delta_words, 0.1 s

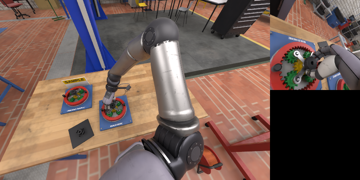R -142 515 251, 0 100 1, -49 1 -87, 26, tips 10 18 104, 20 57 105, 5 56 104, -8 34 52. Base. Head -35 54. Camera 589, 0 81 59, 100 0 0

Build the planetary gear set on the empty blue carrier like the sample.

R up 1 near 1 tipnear 1 cw 39 close 15t505517496i499494498m500495498r500500499 B500500500
